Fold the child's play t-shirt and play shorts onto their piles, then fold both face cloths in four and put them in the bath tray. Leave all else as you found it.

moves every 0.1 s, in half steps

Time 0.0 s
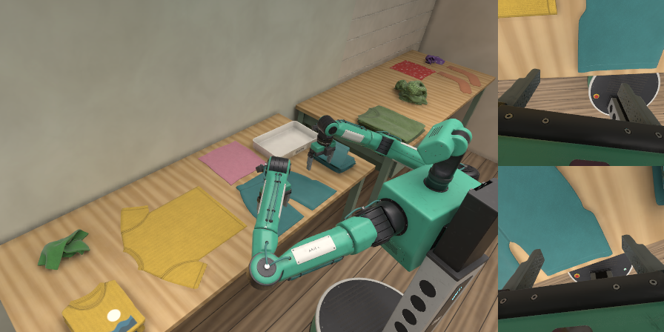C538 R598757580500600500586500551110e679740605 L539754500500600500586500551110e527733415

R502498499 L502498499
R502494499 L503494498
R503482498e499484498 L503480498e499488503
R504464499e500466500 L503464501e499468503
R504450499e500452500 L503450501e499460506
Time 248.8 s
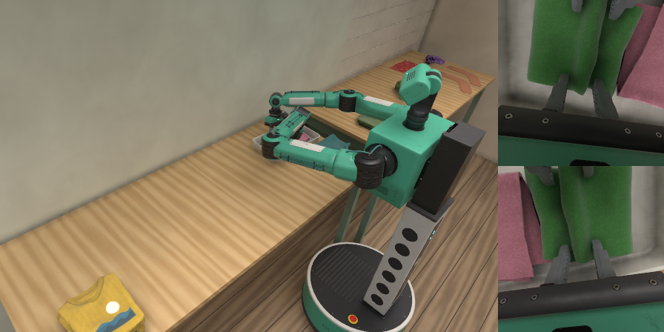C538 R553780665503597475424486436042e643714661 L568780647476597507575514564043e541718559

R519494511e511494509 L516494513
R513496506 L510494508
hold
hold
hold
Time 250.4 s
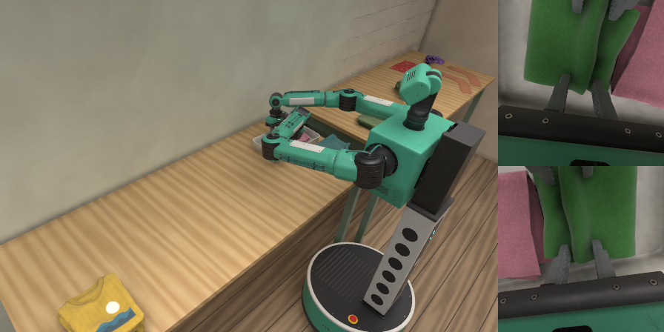C538 R555781666507597479424491436029e642713661 L570781648480597510576509565029e541719559

L499500498
R501500497502500496497 L498500497503500498497
R501500497 L498502497503500498500
R499500496503500498497 L499502496503500498497
R499502496503500498500 L501500497
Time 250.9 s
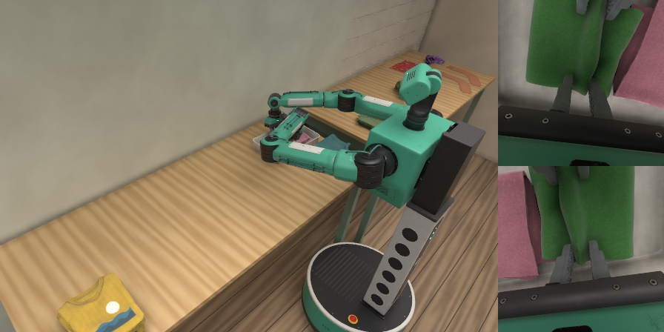C538 R554782666509598481424494436023e640713659 L569781648482598513576505565023e540720557

R501502497503500498497 L499500498501500497497
R501500497502500496500 L498500497502500496500
R501500497502500496497 L497500495502500496497
R498500494 L496500493503500498500
R498500494502500499497 L496500493503500498497
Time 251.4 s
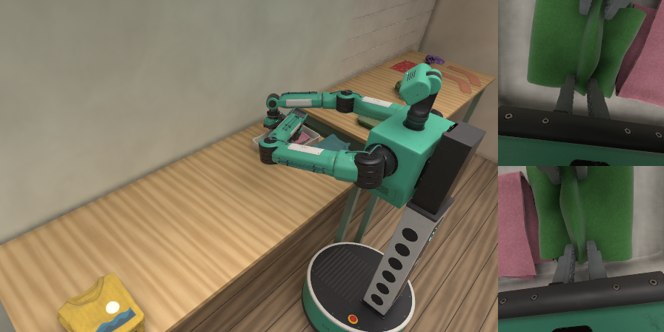C538 R553782665512598482424497435015e638713657 L568781647485598515576502565016e539721555

R498500494503500498500 L497498495
R499500496503500498497 L497498495501500497497
R498500494503500498500 L497500495501500497500
R499500496502500499497
L502500499502500499497
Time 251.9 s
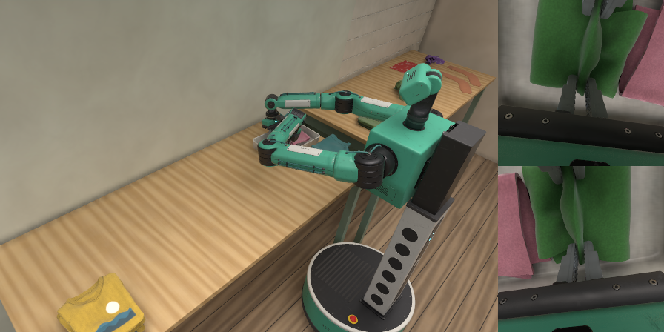C538 R552782664513598484424500435010e636712654 L567781646487598516576500565013e537721552

hold
L502500499
R503500498500500500497 L502500499500500500496
R503494498501502497500 L499494498502500499504
R501488497504502495500 L498490497502502496504
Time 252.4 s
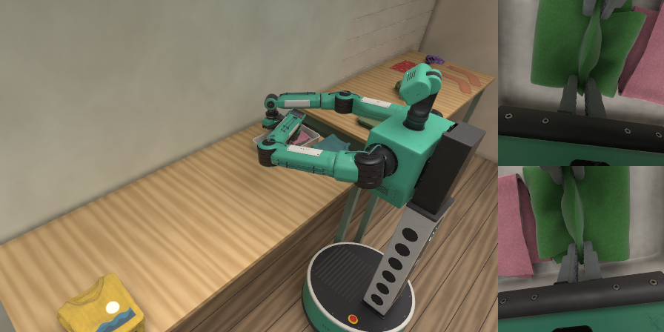C538 R552781664514598484424500436009e635712654 L567781646487598517576499565011e537722552

R499484496506502494500 L499486496504502495500
R501482494506500494497 L499482496504500495500e492494488
R502478496507500493500 L499480496506500491500e490494485
R501476497511500491500 L499478498509500489500
R498476494511500488500 L501476497511500488504
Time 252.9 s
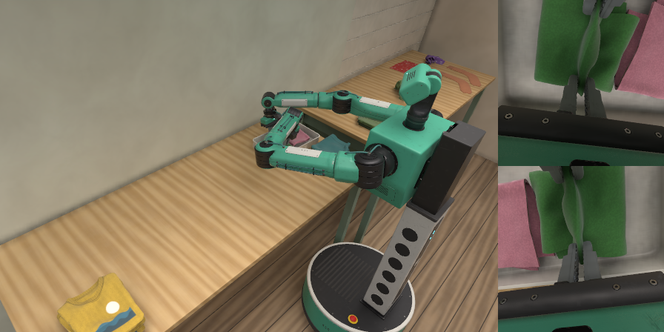C538 R552777664520597490423509436008e631710649 L566777646494597522576490564011e534721547

R500476493511500488500 L499476496511500488500
R504482495 L501484497
R506490498504500495500 L502494499502500496500
R507498500
hold
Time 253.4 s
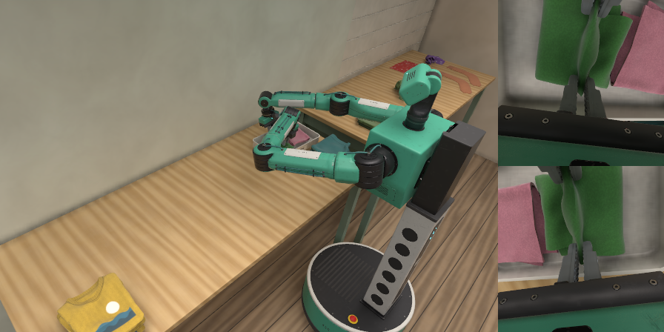C538 R551774663527596495424518437008e626708642 L566774645500596527576482563011e533721544

L502498499
hold
R508498497
R509496496
R508496497
hold
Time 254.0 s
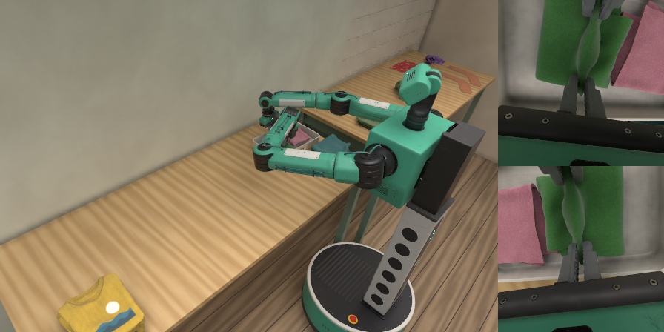C538 R551774663527596495425518437008e627708644 L566774645500596527576482563011e533721543

hold
R507498500500500500540 L504498502500500500539
R509498503498500501540 L508498504500498500500
R513496506499500503535 L511496509499498503500
R513492506498500504500 L512492511498500504500
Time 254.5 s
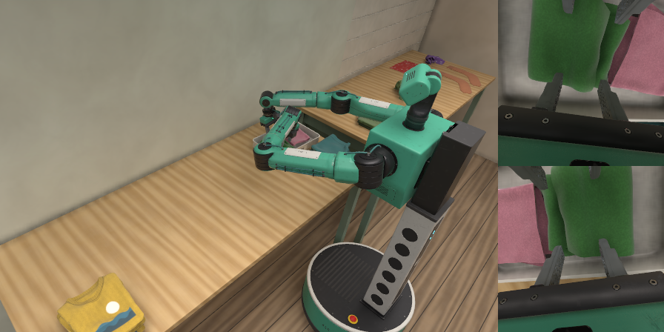C538 R553774664526596495424517437050e629708646 L567774646499596526575483564050e533721545

R512486507496498505500 L514486510496500505500
R510482508494500506500 L513482506494500506500
R512478507494500509500 L511478505494500509500
R514476507492500510500e524484532 L508474504492500510500
R513472506492500510500 L508472504492500510500
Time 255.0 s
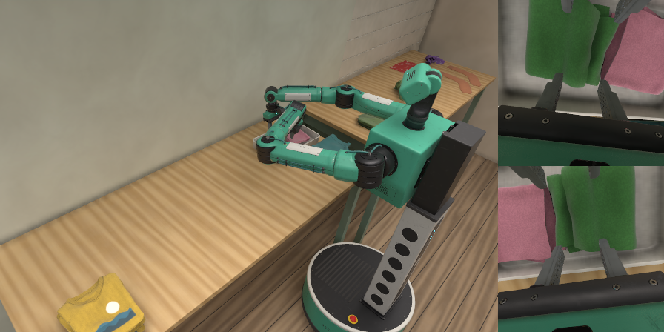C538 R555769666519598489424508436050e635705654 L569768648492598521576492564050e536717551

R509472503491500508500 L506472501492500510500
R506482501 L504484499
hold
hold
R502498496501500502500 L501498497
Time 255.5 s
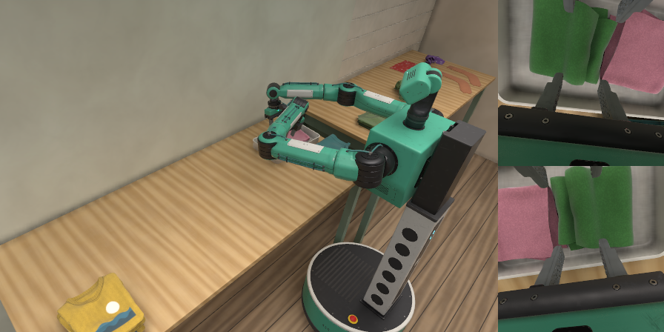C538 R555766666517598486424504435050e638703658 L569766649489598518576496564050e537714554

hold
hold
hold
hold
R502498499
R500498500
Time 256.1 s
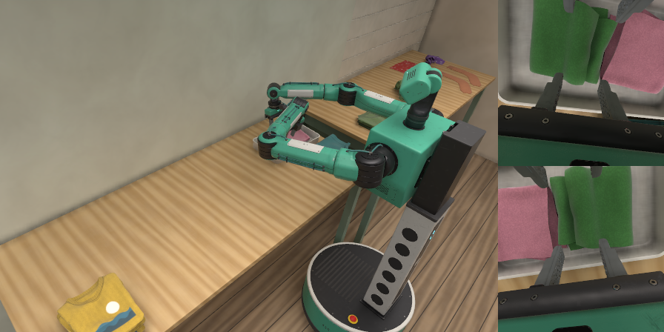C538 R555766666516598487424504435050e639703658 L569766649489598518576496564050e537714554

hold
hold
hold
R501516494498500501505 L499516496498500501505
R497534492496502505500 L496534491496502505500
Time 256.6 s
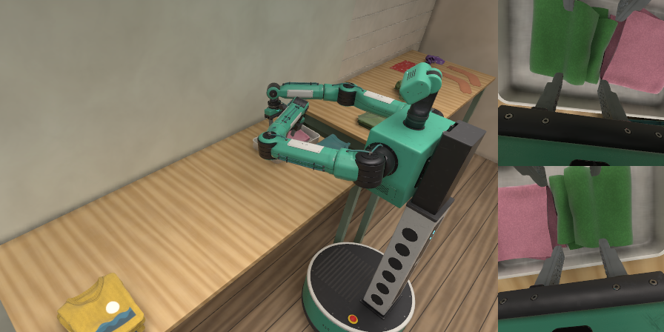C538 R555766667516598487424503435050e638704658 L569766649489598518576496564050e537714554

R496540491494502506500 L494542492494502506500
R499536491494502506500 L496538493496502505500
R500530493496502505500 L498534494496502505500
R501526494496502505500 L499528496496500505500
R501524497496500505500 L499524498494500506500
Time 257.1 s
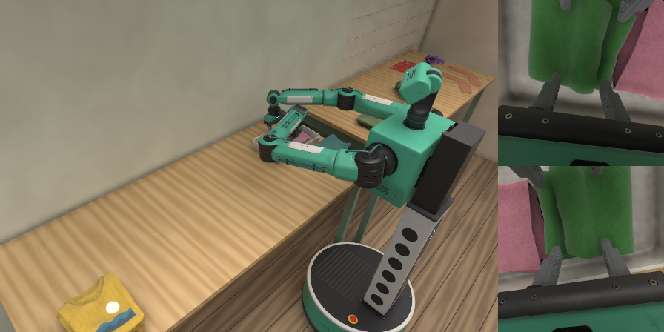C538 R553777665511598482423497437055e639710658 L568777647485598514577503563055e538718554

R502524499496500505500 L501524497496500505500
R503520498498500504500 L501520497498500504500e504506507
R503516498e498510497 L499516498e504502507
R502512499e493504490 L502512499
R501508497 L502508499
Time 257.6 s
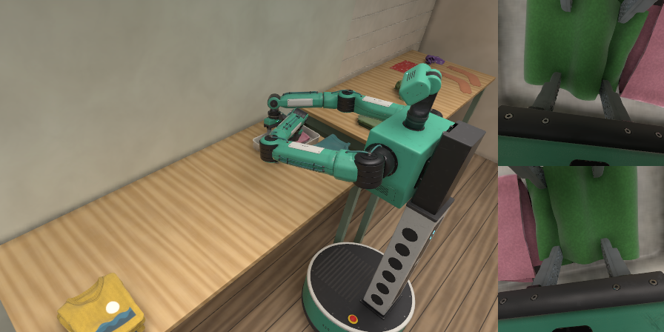C538 R553782665508598480423494437055e640713658 L568782647482598512577507563055e539719556

R502506496
L502502499
hold
hold
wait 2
R501500497498500501497 L501500497498500501497
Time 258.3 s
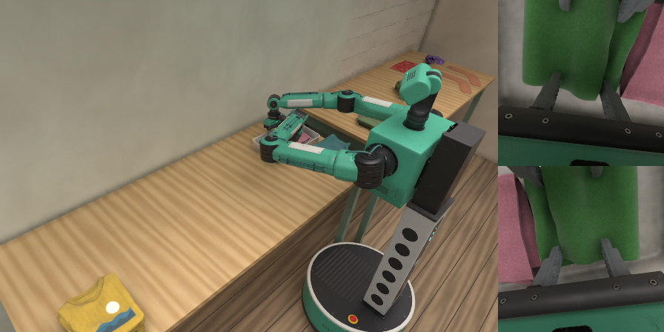C538 R553783664508598480423493437055e639713658 L568783647482598512577507563055e539720556

R499502496 L499500496
R499502496499500503497 L498500497499500503497
R499502496499500503500 L498500497499500503500
R501502497498500501497 L497500495498500501497
R499502496498500501500 L497500495498500501500
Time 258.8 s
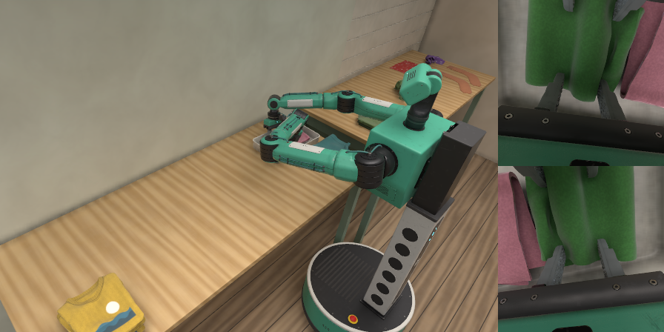C538 R553783664506597479423491437046e640714658 L567783646480597511577509563046e539719556

R498502494499500503497 L497500495498500501497
R498502494498500504500 L497500495499500503500
R498502494497500502497 L497498495498500504497
R498502494 L497498495
R498500494498500501497 L498498497498500501497
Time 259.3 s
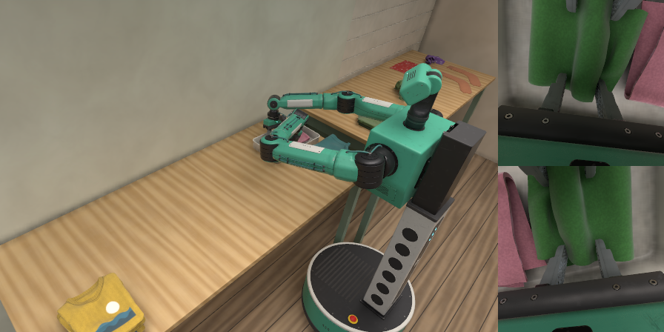C538 R552783663505597477423489437040e640714658 L566783645478597509577511563040e539719556

R498500494 L497500495498500501500
R499502496499502503497 L495500496498500501497
R499502496 L495500496498500501500
R498502497498500501497 L497498495499500503497
R497502495497500502500 L498498494498500504500
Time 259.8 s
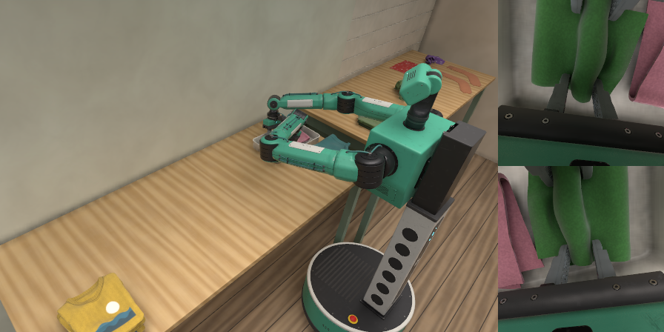C538 R550783662503597476423487437032e639715658 L565783644477597508577513562032e539719556

R497502495498500504497 L497498495497498502497
R498502494 L498500497
R498502494498500501497 L498498497498500501497
R497502492498500501500 L497498495
R497502492499500503497 L497498495499500503497
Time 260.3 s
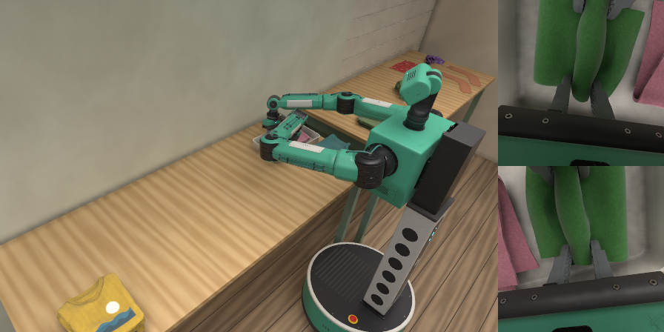C538 R549783661501596474423484438027e639715657 L564783643475597506576516563026e539718556

R498502494499500503500 L497498495499500503500
R501502494498500501500 L498498497499500503497
R498502494498500501500 L497500495497500502500
R498502494498500501497 L497500495497500502497
R498502494498500504500
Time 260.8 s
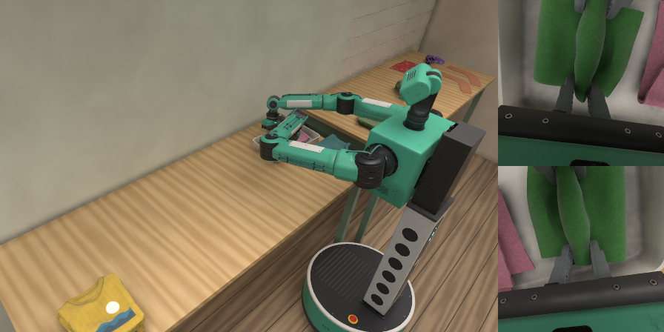C538 R548783660500596473424482438024e639715657 L563783642473596505576518562019e539718556

R498502494 L498500494498500501497
R500502493 L497500495
R497502492498500501500 L497500495499500503497
R497502492 L497500495499500503500
R498502494499500503500
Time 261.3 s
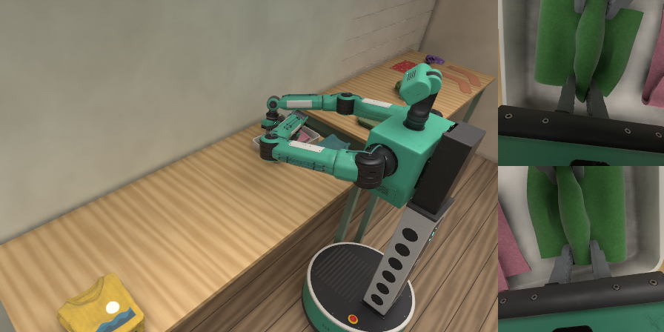C538 R547783659498596471424480438024e639716657 L562783641472596504576520562015e539717556

L499500498498500501500
hold
hold
hold
R503500498501500497500 L499498498502500499500
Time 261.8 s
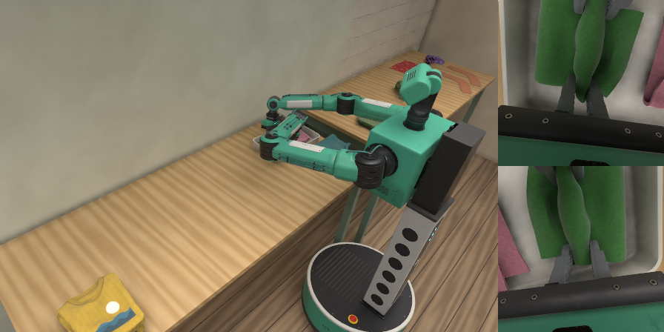C538 R547783659497596471424479438024e639716657 L562783641471596503576521562015e539717556

R503498498502500496500 L499496498502500496500
R503494498 L499494498502500496500
R503492498503500498500 L502490499502500496500
R503488498502500496500 L504488499503500498500
R502486496504500495500 L504488499505500497500
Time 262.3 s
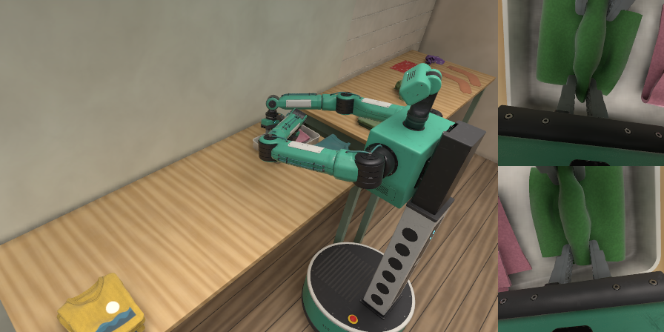C538 R547781659501596473424483438024e638715656 L561781641474596506576517562015e537717554

R503486498506500494500 L503486501506500494497
R503486501509500492500 L502484499508500490496
R503484498509500489500 L502484499509500489500
R501482494509500489500 L501484497509500489500
R502480496509500489500 L502482499509500489500
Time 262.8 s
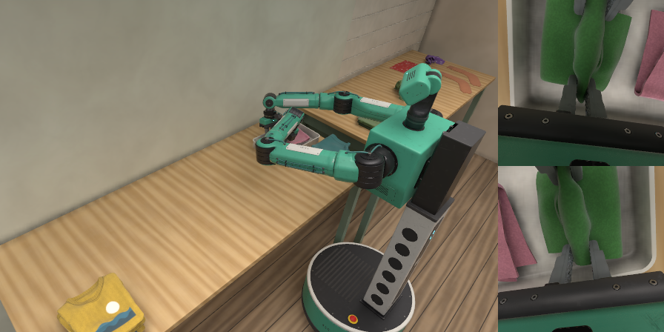C538 R547778659509598480423494437024e634712652 L561778641483598513577505563012e535718549

R502480496509500489500 L504482499509500489500
R505486497 L503486501
hold
hold
hold
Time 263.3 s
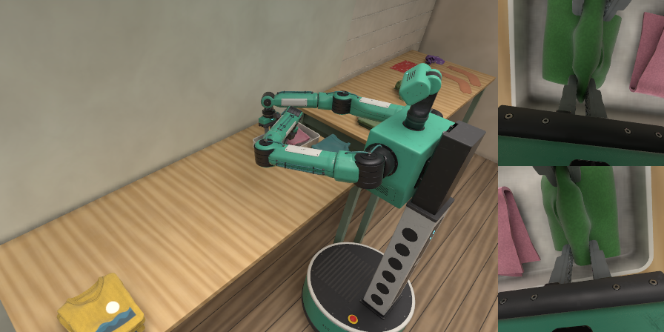C538 R547776659513598484422500437024e631710648 L561776641487598516577500563012e533718547

hold
hold
R504496499
R506496498
hold
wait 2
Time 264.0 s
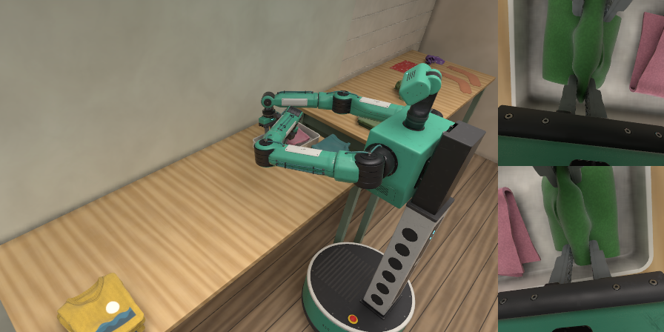C538 R547776658513598484422500437024e631710649 L561776641487598516577500563012e533718547

R503498498500500500504 L502498499500500500506
hold
hold
hold
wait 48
R504496499500500500505 L502498499500500500497
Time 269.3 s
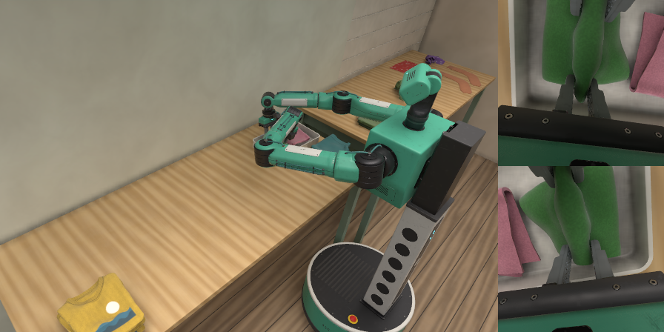C538 R547776658513598484422500437028e631710649 L561776641487598516577500563018e533718547

hold
L502498499500500500497
hold
L503498501500500500497
Le501492504
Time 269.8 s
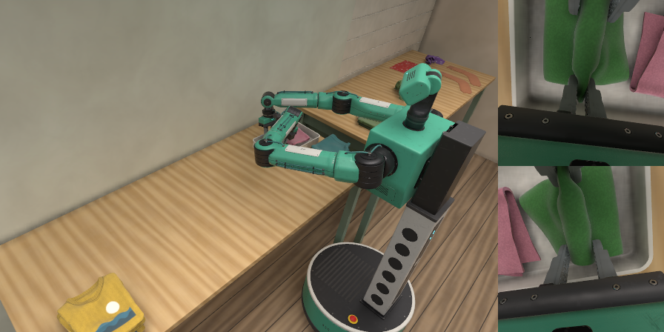C538 R547776659513598484422500437033e631710649 L561776641487598516577500563011e533718547

L503498498500500500497
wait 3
L503498501
hold
hold
L504500499
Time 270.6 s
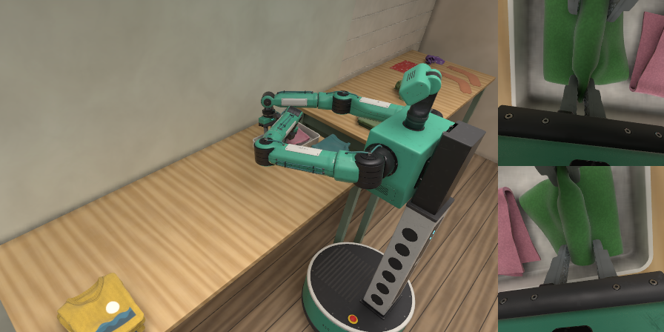C538 R547776659513598484422500437033e631710649 L561776641487598516577500563010e533717547

hold
hold
hold
R503494498500500500504 L501492497
R502490496 L499488496
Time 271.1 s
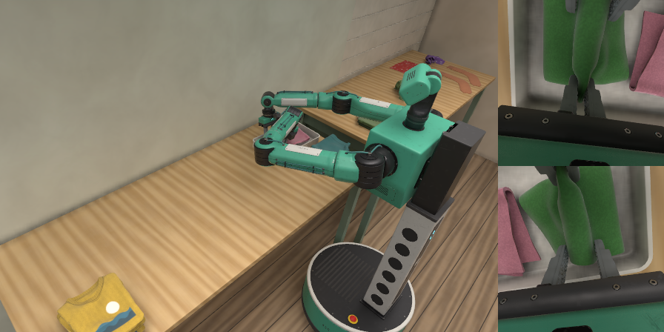C538 R547775659513598483422500437037e631710648 L562775641487598516577500563010e533717547

R502486496 L499488496
R503486498 L501490497
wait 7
L502498499
hold
hold
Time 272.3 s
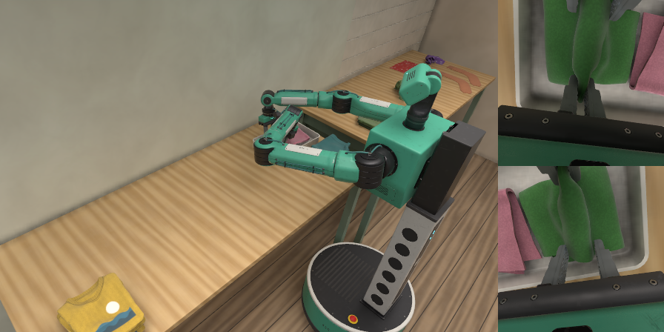C538 R547774658513598483422500437037e631709648 L561774641487598516577500563010e533716546

R504504499500500500507
R506512501
R506518501
R506516501
R504510499
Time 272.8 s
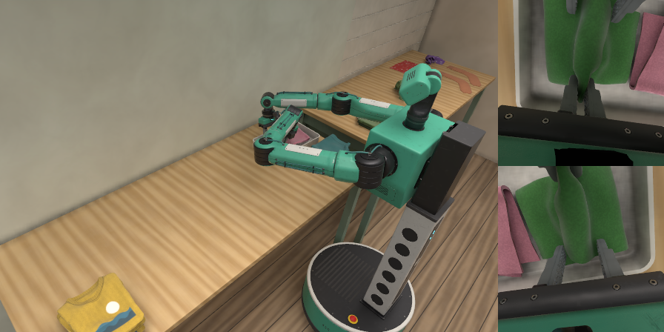C538 R547777659514598483422500437044e630711648 L561774641487598516577500563010e533716546

hold
hold
hold
R504496499501500502497
hold
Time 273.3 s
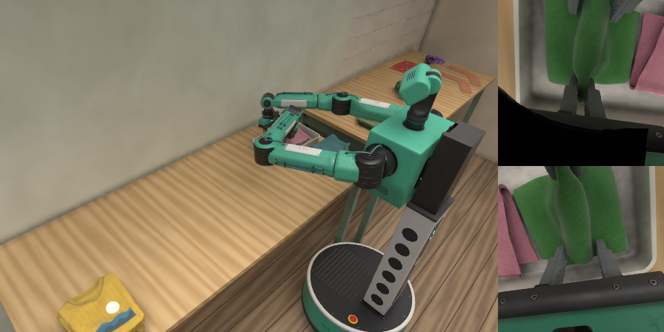C538 R547778659513598484422500437041e631711648 L561774641487598516577500563010e533716546

R504496499500500500497
hold
R505498497500500500497
R505498497
R504498499500500500497
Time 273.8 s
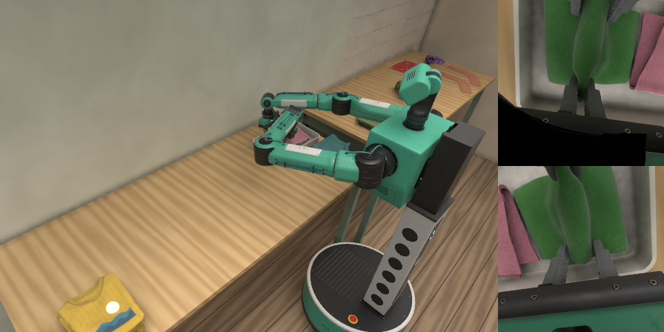C538 R547778659513598484422500437032e631711648 L561774641487598516577500563010e533716546

hold
R503498498500500500497
hold
R505498497500500500497
hold
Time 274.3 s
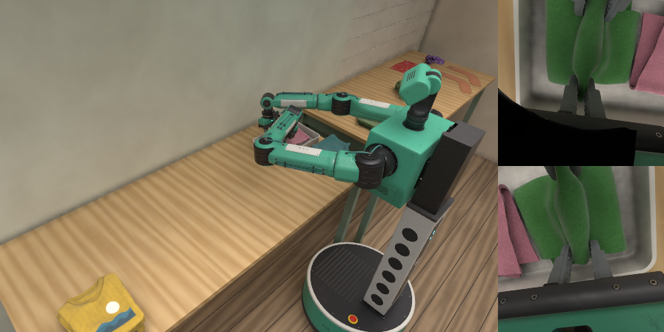C538 R547778659514598484422500437026e630711647 L561774641487598516577500563010e533716546

R504496499500500500497
R504496499
R503498498501500502497
hold
R506498498500500500497
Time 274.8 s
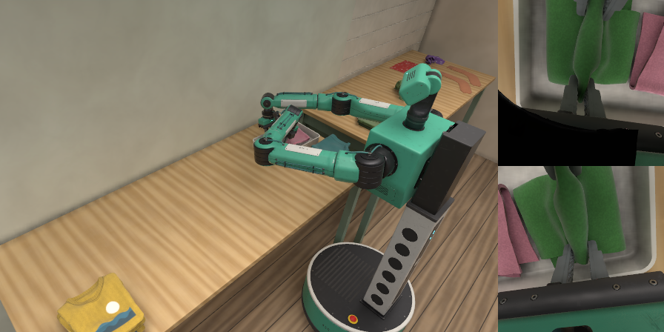C538 R547778659513598484422500437017e630711648 L561774641487598516577500563010e533716546

hold
R503496498500500500497
hold
R504498499500500500497
R506498498
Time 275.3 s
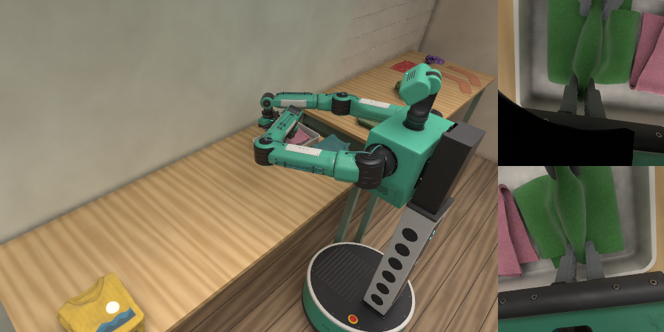C538 R547777659513598484422500437013e630711647 L561774641487598516577500563010e533716546

R506498498500500500497
hold
R503498498501500502497
R503498498
R504498499500500500500
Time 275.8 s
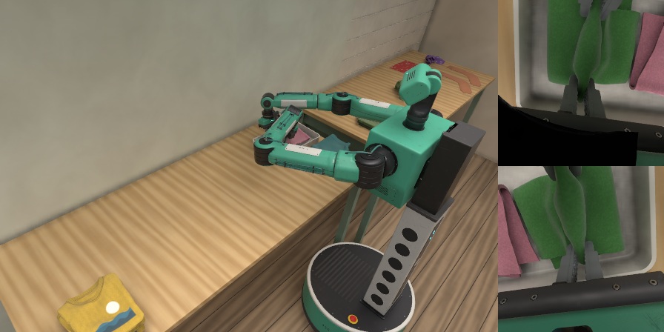C538 R547778659513598484422500437011e631711648 L561774641487598516577500563010e533716546

R506498498
hold
hold
R503498498
hold
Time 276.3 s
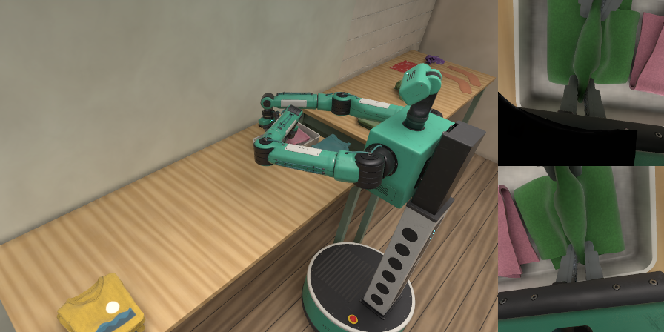C538 R547778659513598484422500437011e630711648 L561774641487598516577500563010e533716546

hold
hold
R508488504502498499497 L505500504502498499497
R511480509503498498504e490486492 L509502511503498498500
R514482514502498496500e492486491 L514502514504498495500
R516490516502498496504 L516500516504498495500
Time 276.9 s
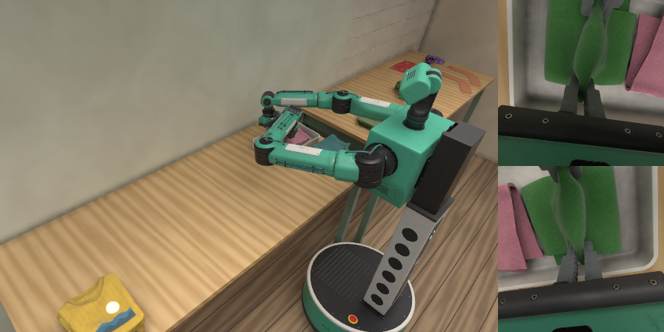C538 R548775661515598486423503436010e630709648 L563774643489598517577497564009e533717547

R517498518504498495500 L517502518504496495500
R518500519505496497500 L518500519505496497500
R518504517505496497500 L519502518503498498500
R519504514502498496500 L519502518503498498500
R517506511502498496500 L516506516502498496500
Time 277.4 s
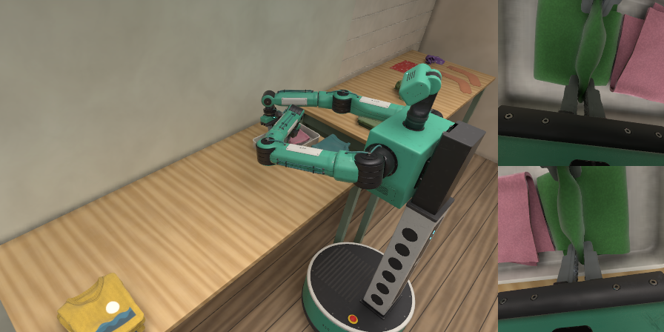C538 R551776665519598489425507434009e631709649 L567775648491598520575493566009e536719551

R514508510503498498500 L511508512502498496500
hold
L506500501
R505498497
hold
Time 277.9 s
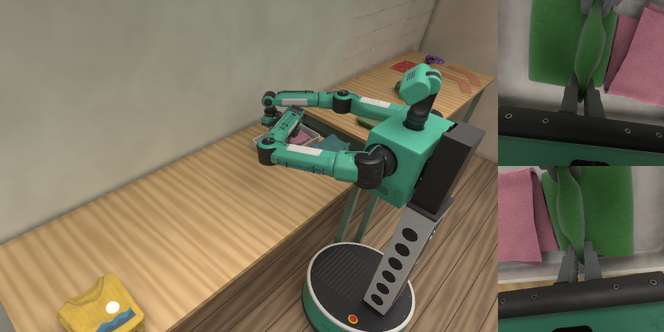C538 R552777667520597490426509434009e632710649 L568777649493598521574491566009e537720552

R504498499500500500540 L503498501500500500540
R509498503500500500540 L508498504500500500540
R514496507500500500540 L511498509500500500540
R517494511500500500521 L512498511500500500521
R516492509 L512498511
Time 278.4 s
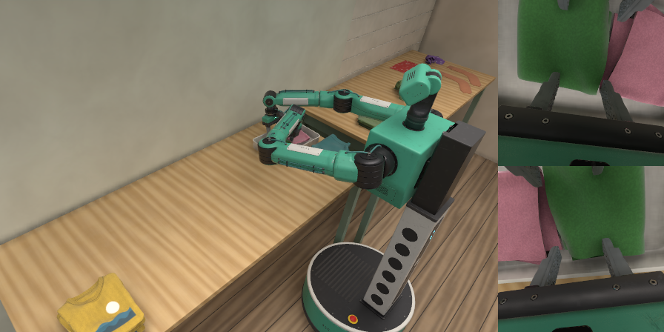C538 R554777669520597490426509434058e633709652 L570777651493598521574491566058e538720554

R513490506 L510494508501500502500
R511486505498500501500 L509486506499500503500
R509480503498500504500 L507480503498500504500
R508474502496500505500 L504476502496500505500
R506468498496500505500 L504468499496500505500
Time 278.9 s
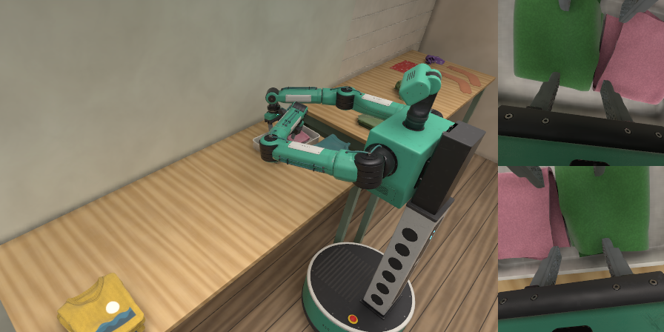C538 R556773670518598489426506433058e637707656 L571773653490598519575494566058e539718557

R505464497494500506500 L506460498496500505500
R505456497494500506500 L505454497494500506500e506470516
R503454498496500505500 L503454498494500506500e504468514
R502466499497500502500 L502468496e503480508
Le501496502
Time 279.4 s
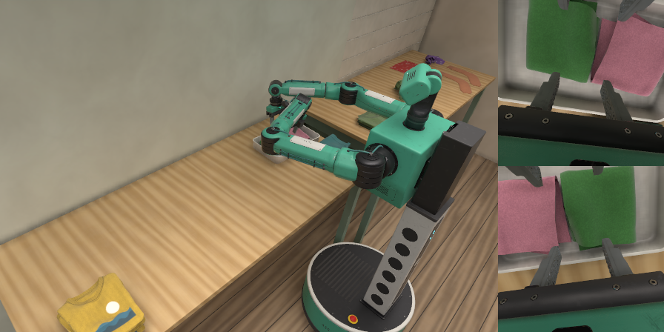C538 R556764670514598485425500433058e640703660 L572763652486598516575500566058e540711560

L499498498
hold
hold
hold
R513472501504506502540 L505472489497502499540
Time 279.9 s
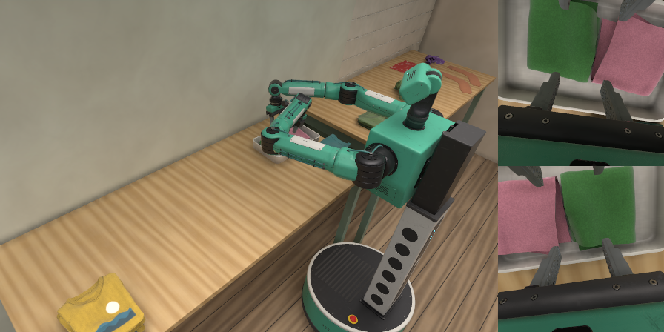C538 R556764670514598484425500433058e640703660 L572763652486598515575500567058e540711560

R523446506508514504540e533466531 L505446482495504496540e498488501
R535432510509516503540 L504436473492504496540e491470489
R540438509508516502522 L504444466492504496529
R543446510508522504500 L501448458492508496500
R552456509508528504500 L497458449491510494500
